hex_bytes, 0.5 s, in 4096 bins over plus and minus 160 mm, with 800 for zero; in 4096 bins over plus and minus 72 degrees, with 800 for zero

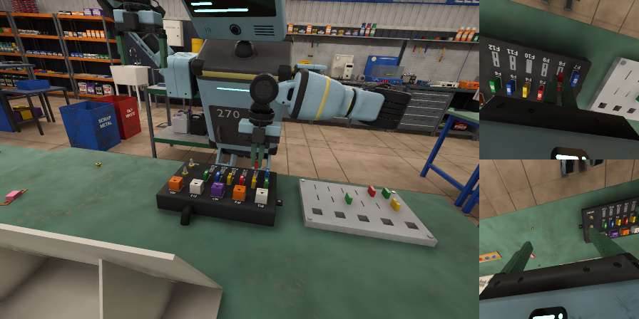R -272 36 673, 0 100 0, 99 0 -17, 110. L 65 281 558, 0 100 0, 99 0 -16, 8. Base. Camera 371, 2 44 90, 100 -6 0

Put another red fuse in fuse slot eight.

8008008008008008000007EB80888A800800800FFF800800800
